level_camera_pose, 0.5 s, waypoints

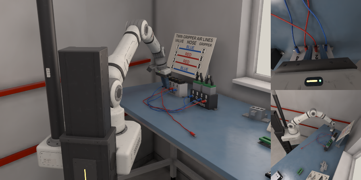R 185 481 1738, 23 97 12, -48 0 88, 24. Base. Camera 539, -1 28 96, 100 2 0
R546620685523597512452500588024 B500500500

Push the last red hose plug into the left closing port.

R543607662525597506475500597024
